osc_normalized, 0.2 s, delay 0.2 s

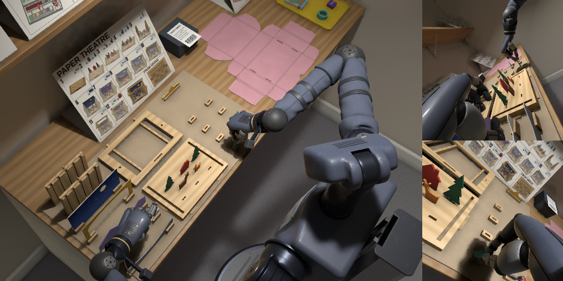R 425 -195 901, 0 0 -100, 100 2 0, 0, tips 15 36 124, 17 51 125, 6 43 67, -9 40 59, -21 39 54. L 444 217 948, 10 -52 -85, -17 83 -53, 18, tips 17 -24 106, 17 -70 108, 6 -43 74, -10 -40 66, -22 -39 60. Base. Camera 83 539 2194, 27 -45 -85, -80 -60 7

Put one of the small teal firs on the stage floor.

[0.002, 0.197, 0.041, -0.068, -0.140, -0.037, 1.00, 0.000, 0.000, 0.000, 0.000, 0.000, 0.000, 0.000, 0.007, -0.003, 0.000, 0.000, 0.000, -0.002, 0.006, -0.004, 0.000, 0.000, 0.000, 0.000, 0.000, 0.000, 0.63, 0.000, 0.000, 0.000, 0.000, 0.000, 0.000, 0.000, 0.000, 0.000, 0.000, 0.000, 0.000, 0.000, 0.000, 0.000, 0.000, 0.000, 0.000]
